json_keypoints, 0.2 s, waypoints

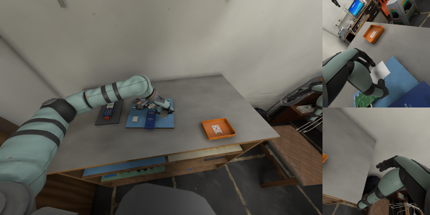R 460 -430 217, 0 0 -100, 100 0 0, 81, tips 13 -10 103, 18 89 104, 3 90 105. L 482 56 69, 0 0 -100, -12 99 0, 23, tips 14 -14 91, 13 -64 91, 5 -37 55. Base. Head 8 41. Camera 145 10 509, 65 11 -75, 15 -99 -2
{"right": {"points": [459.6, -430.3, 336.8, 409.8, -430.1, 216.6, 510.4, -430.0, 217.0], "thumb": [12.6, -10.3, 103.3], "index": [17.8, 89.0, 104.3], "middle": [3.4, 89.6, 105.3]}, "left": {"points": [481.2, 55.9, 189.0, 479.1, 77.0, 68.9, 484.2, 34.1, 69.1], "thumb": [13.7, -14.4, 90.5], "index": [13.4, -63.7, 91.5], "middle": [5.1, -36.7, 55.2]}, "base": [0.0, 0.0, 0.000], "head": [0.148, 0.718]}

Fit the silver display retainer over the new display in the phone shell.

{"right": {"points": [460.4, -429.8, 337.0, 409.8, -429.7, 217.0, 510.4, -429.6, 216.9]}, "left": {"points": [490.0, 101.3, 193.6, 488.4, 115.4, 73.6, 491.7, 87.4, 73.6], "thumb": [13.7, -17.8, 89.5], "index": [14.5, -59.2, 90.2], "middle": [5.0, -36.6, 55.7]}, "base": [0.0, -0.5, -0.001], "head": [0.138, 0.717]}
